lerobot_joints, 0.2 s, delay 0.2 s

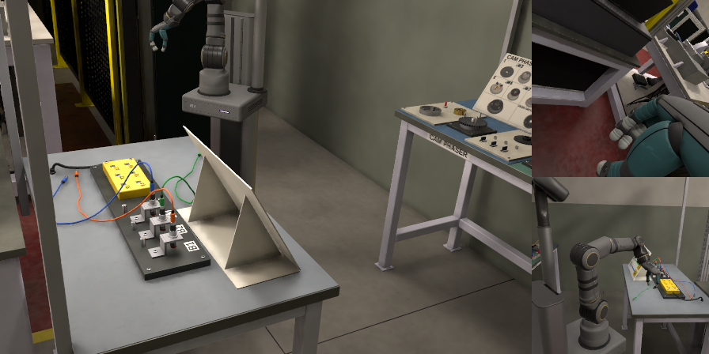R joints -17 -20 -13 115 139 -89 -82, 331 -106 1183, 0 0 -100, -1 -100 0, 25, tips 12 21 104, 18 58 106, 3 58 106. Torso joints 588. Base. Camera 2219 1122 1702, -84 -33 -43, -39 92 5
{"j1.pos": -17.2, "j2.pos": -19.6, "j3.pos": -13.3, "j4.pos": 114.7, "j5.pos": 138.7, "j6.pos": -88.8, "j7.pos": -82.4, "grip.pos": 31, "thumb_x.pos": 12.4, "thumb_y.pos": 20.6, "thumb_z.pos": 104.3, "index_x.pos": 17.7, "index_y.pos": 57.7, "index_z.pos": 105.5, "middle_x.pos": 3.4, "middle_y.pos": 58.2, "middle_z.pos": 105.7, "t1.pos": 587.6, "forward.pos": 0.0, "left.pos": 0.0, "turn_left.pos": 0.0}

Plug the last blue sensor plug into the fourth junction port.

{"j1.pos": -17.2, "j2.pos": -19.7, "j3.pos": -13.2, "j4.pos": 114.7, "j5.pos": 138.7, "j6.pos": -88.9, "j7.pos": -82.3, "grip.pos": 31, "thumb_x.pos": 11.9, "thumb_y.pos": 20.6, "thumb_z.pos": 104.4, "index_x.pos": 17.9, "index_y.pos": 57.9, "index_z.pos": 105.5, "middle_x.pos": 3.4, "middle_y.pos": 57.7, "middle_z.pos": 105.8, "t1.pos": 587.5, "forward.pos": 80.6, "left.pos": -94.8, "turn_left.pos": 14.6}
